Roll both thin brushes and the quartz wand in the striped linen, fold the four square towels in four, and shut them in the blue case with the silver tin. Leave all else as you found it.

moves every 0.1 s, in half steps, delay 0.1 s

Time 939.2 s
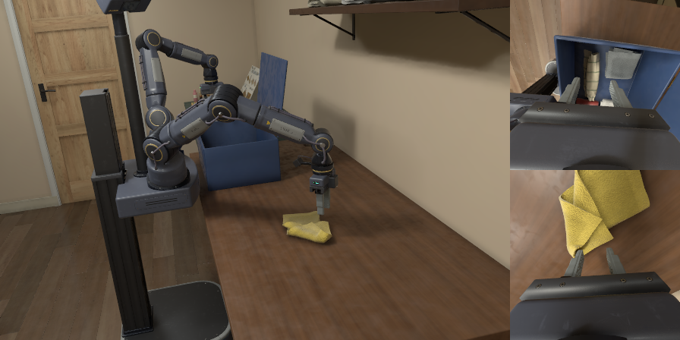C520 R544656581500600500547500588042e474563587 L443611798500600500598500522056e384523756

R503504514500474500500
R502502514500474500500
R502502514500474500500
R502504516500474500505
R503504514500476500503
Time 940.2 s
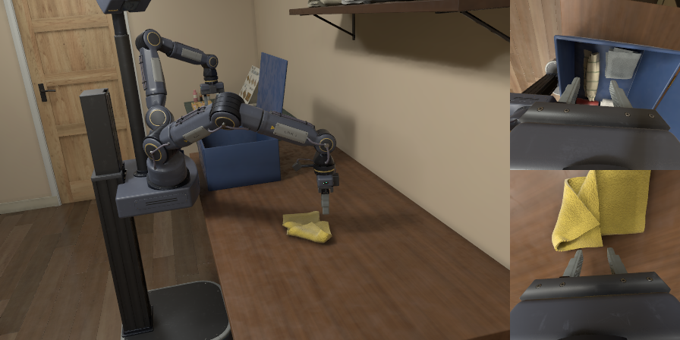C520 R547659587499600500507500600045e475569583 L443611798500600500598500522056e384523756

hold
hold
hold
R499500502
R499500502498500499500
R499500504494500500500
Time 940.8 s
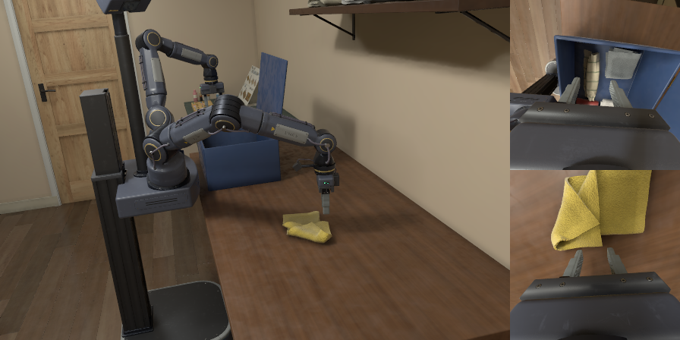C520 R547659588499600500506500600045e474570582 L443611798500600500598500522056e384523756

R499500504490500501503
R499502504488500501500
R499504504487500499497
R497504505485500500500
R497504505485500500493
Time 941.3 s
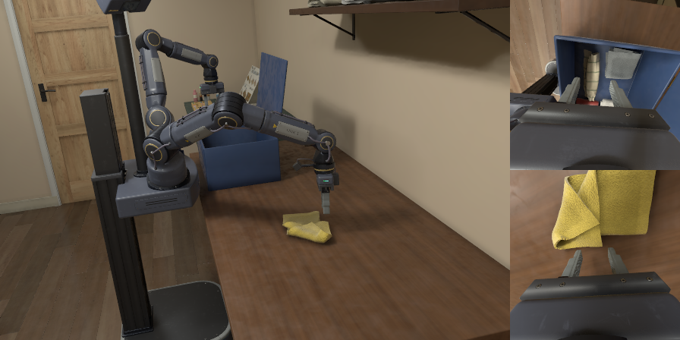C520 R547660589499599490506510599048e476569585 L443611798500600500598500522056e384523756

R500502506485500500500
R499504504486500502494
R500504506486500502500
R499504504485500500500
R498502507485500500500
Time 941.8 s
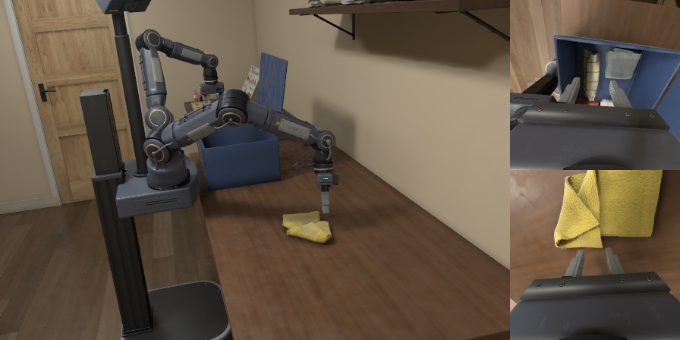C520 R547661590498597477506523597040e479568590 L443611798500600500598500522056e384523756

R497502505485500500500
R500502506486500502500
R500504506486500502497
R500504506485500500500
R497504505485500500500
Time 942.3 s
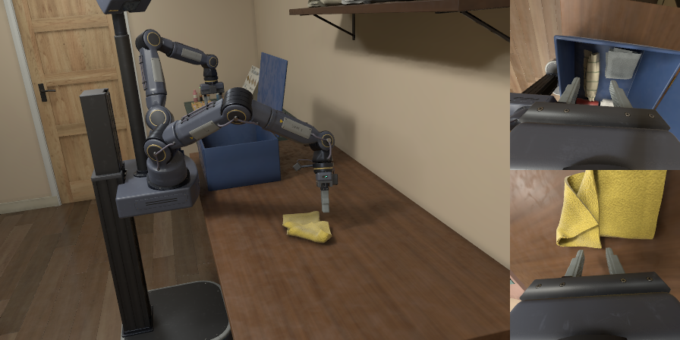C520 R547662592498594465505535593040e482568596 L443611798500600500598500522056e384523756

R499502504485500500500
R499502504486500502500
R500502506486500502500
R498502507485500500500
R498502507485500500500
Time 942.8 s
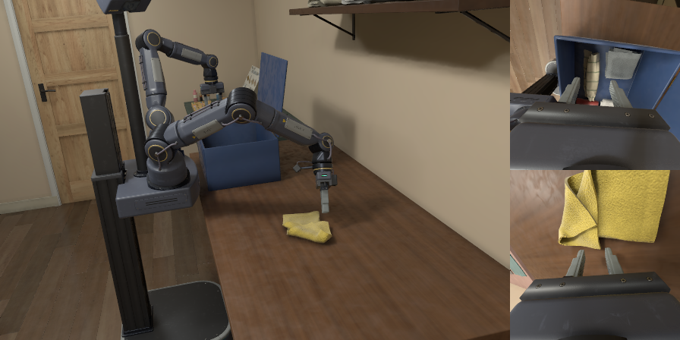C520 R547664593497588453505547588037e485569602 L443611798500600500598500522056e384523756

R497502505486500502496
R499502504486500502500
R499502504485500500500
R500502506485500500505
R500504506486500502500
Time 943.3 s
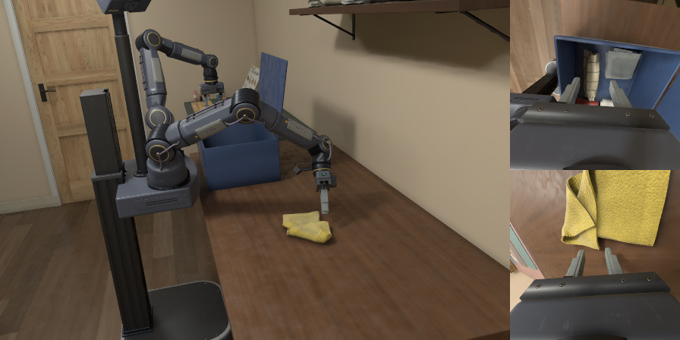C520 R547664595497581442505559581034e488571608 L443611798500600500598500522056e384523756

R499504504486500502500
R499508502487500499500
R497520497492500500500
R497530488
R498526476
